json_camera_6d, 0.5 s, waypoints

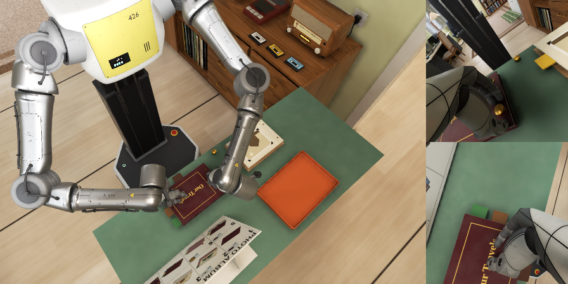R -122 215 1085, 66 15 74, -67 55 49, 11, tips 15 31 134, 16 70 135, 7 47 80, -11 44 72. L 28 170 1122, -2 50 86, 70 62 -34, 36, tips 14 -24 134, 26 -77 136, 7 -77 135, -11 -43 71. Base. Camera 1108, 1 -49 -87
{"right": {"position": [-0.122, 0.215, 1.085], "rotation": [0.333, 0.819, -0.466, -0.673, 0.553, 0.492], "gripper": 0.011, "thumb": [0.015, 0.031, 0.134], "index": [0.016, 0.070, 0.135], "middle": [0.007, 0.047, 0.080], "ring": [-0.011, 0.044, 0.072]}, "left": {"position": [0.028, 0.170, 1.122], "rotation": [0.712, -0.600, 0.366, 0.702, 0.623, -0.345], "gripper": 0.036, "thumb": [0.014, -0.024, 0.134], "index": [0.026, -0.077, 0.136], "middle": [0.007, -0.077, 0.135], "ring": [-0.011, -0.043, 0.071]}, "base": [0.000, 0.000, 0.000]}

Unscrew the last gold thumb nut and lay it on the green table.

{"right": {"position": [-0.123, 0.219, 1.091], "rotation": [0.333, 0.822, -0.462, -0.674, 0.550, 0.493], "gripper": 0.024, "thumb": [0.016, 0.031, 0.134], "index": [0.012, 0.096, 0.136], "middle": [0.007, 0.047, 0.080], "ring": [-0.011, 0.044, 0.072]}, "left": {"position": [0.027, 0.170, 1.122], "rotation": [0.997, 0.076, -0.026, -0.079, 0.868, -0.490], "gripper": 0.036, "thumb": [0.014, -0.024, 0.134], "index": [0.026, -0.077, 0.136], "middle": [0.006, -0.077, 0.135], "ring": [-0.011, -0.044, 0.070]}, "base": [0.000, 0.000, 0.000]}
